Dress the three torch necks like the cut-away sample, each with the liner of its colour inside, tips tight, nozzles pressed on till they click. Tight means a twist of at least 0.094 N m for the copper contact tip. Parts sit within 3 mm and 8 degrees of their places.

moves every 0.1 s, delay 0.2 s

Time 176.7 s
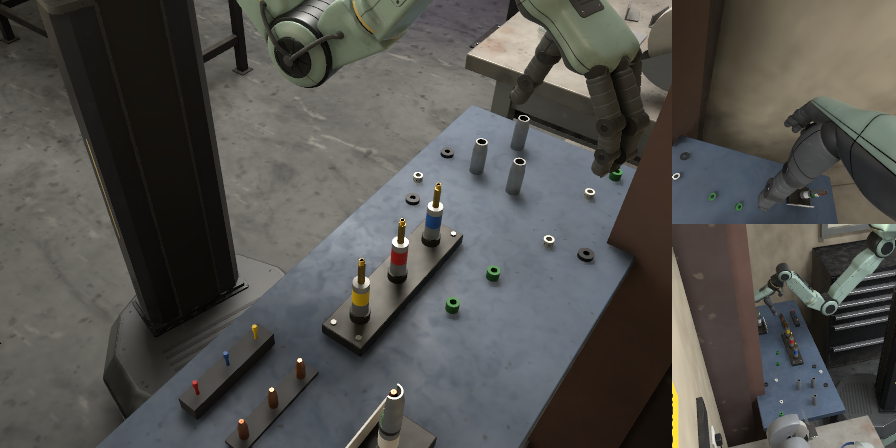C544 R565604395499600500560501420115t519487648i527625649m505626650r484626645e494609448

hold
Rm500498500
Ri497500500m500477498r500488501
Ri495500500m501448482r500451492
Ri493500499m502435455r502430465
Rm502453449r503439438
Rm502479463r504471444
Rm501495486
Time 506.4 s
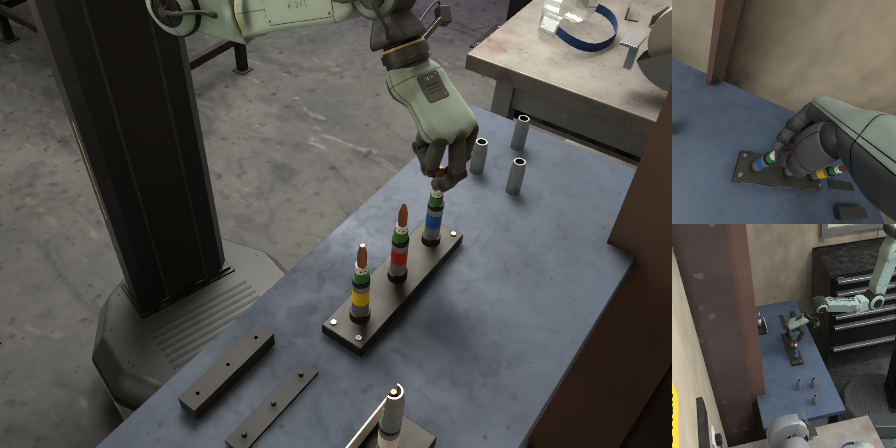C544 R539651430500600500550500413000t519548647i531562650m508569650r487552568e443613490

R499500500500536501500
R499500500501538501500
R498500500501540501500
R498500500501542501500
R498500500501541501500t499508498m500492497
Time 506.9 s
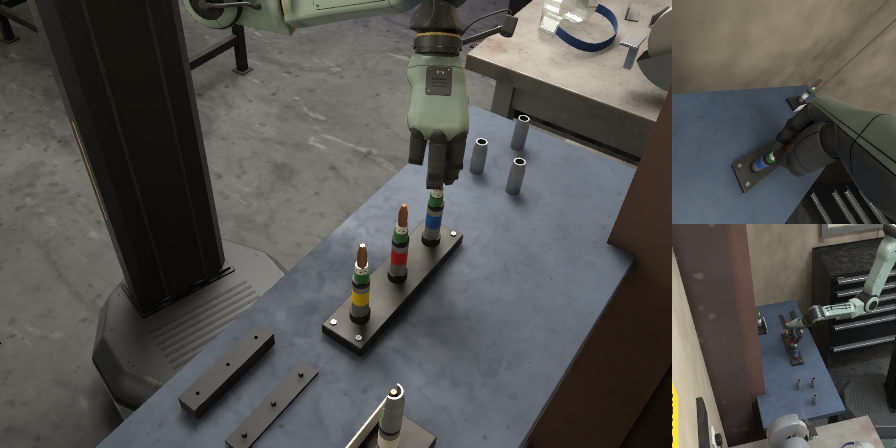C544 R539651429501600500483501402000t519547647i531562650m508569650r487552568e457609488

R498499500501534501500t500503499i500499500m500498499
R497500501501524501500t500500499i500501500m500501500
R497503502501512501500t500500499
R497506502501501501500t499500500i500502500m500501500
R496505502501483501500t500499500i500502500m500501500
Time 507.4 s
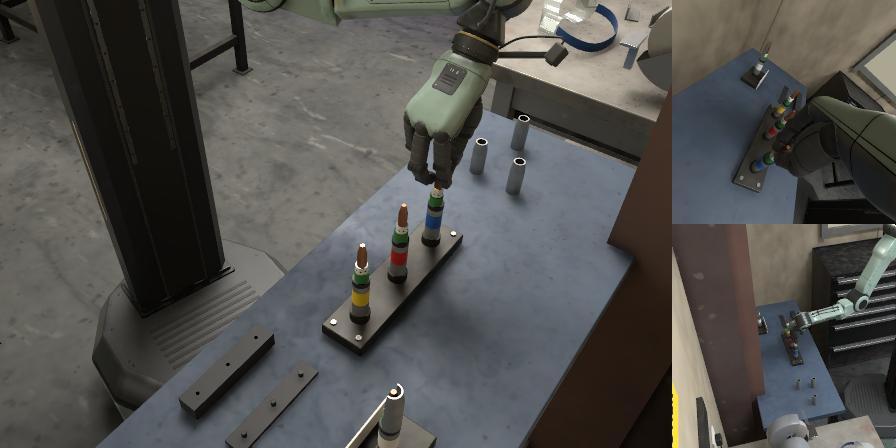C544 R540651429501600500430500429001t519546648i531562650m508569650r487552568e476599482

R496504503502466500500t500497500i500504500m500504500
R496502503501459500500t500496500i500505500m500504500
R497502502500458500500i499504500m500502500
R497502501500458500500t500499500
R498501500501460500500t500501500
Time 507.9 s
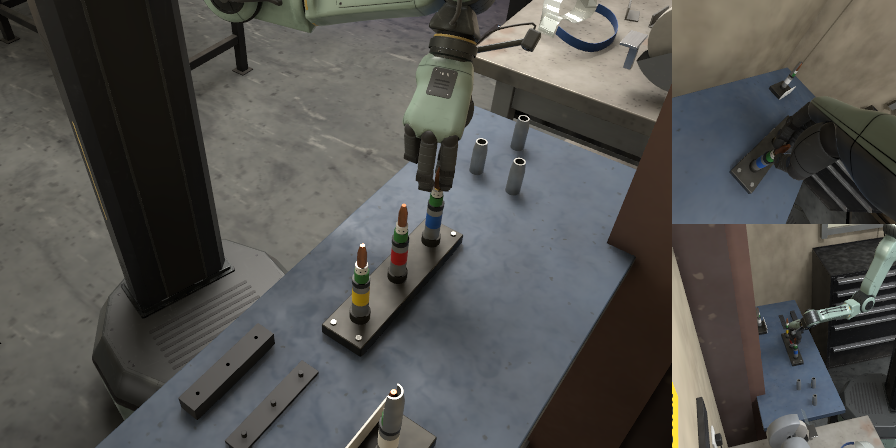C544 R539652430500600500470500405010t519542648i532568650m508573650r487552568e465605486

R498501501501462500500i499499499
R499501501500464499500
R499501501500465499500t500501500i500497499
R499500500500467499500i500496499
R499500500500468499500i500496499
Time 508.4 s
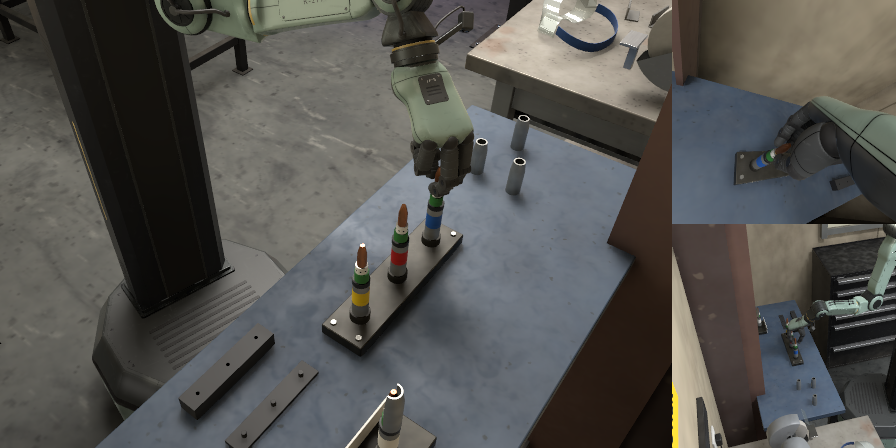C544 R538653430499600501540501408011t519542648i530571650m508573650r487552568e446612489

R499500500500468499500i499496499
R499500499500468500500i499496499
R499499499501469500500
R499499499501469499500i500496499
R499500499501468499500
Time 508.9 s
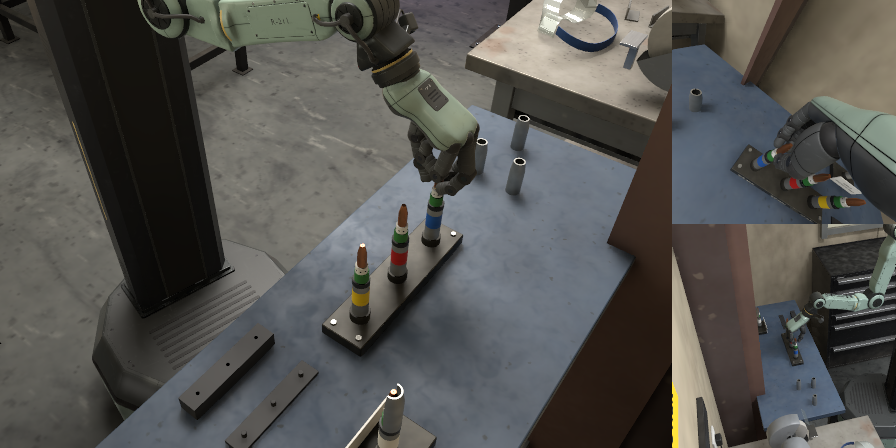C544 R538653429498600500585501447009t519543648i531569649m508573650r487552568e440614488

R499500499500468499500i500497500
R500499499500467499500
R500499499501465500500
R501499499501463500500i499500500
R501499499501462500500i500502500m500499500
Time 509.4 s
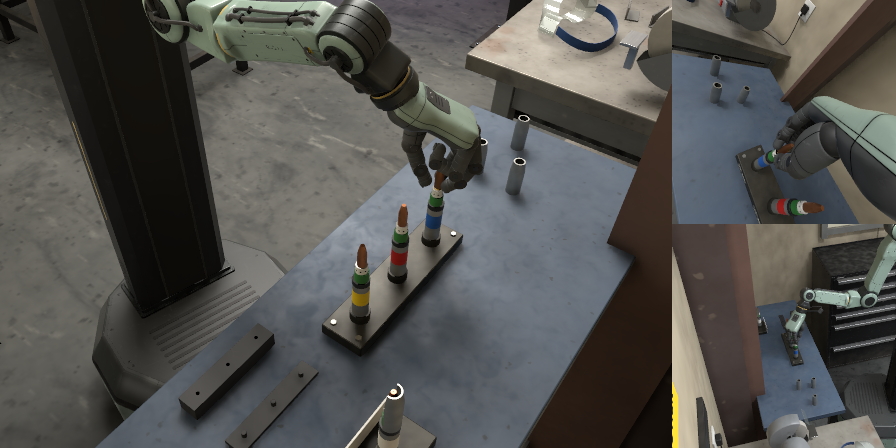C544 R537653429499600499600501504008t519543648i531565649m508573650r487552568e444612481

R501499498501459500500
R501498499501457500500
R501498499501457500500
R502499499501457500500
R502499499500457500500i500501500
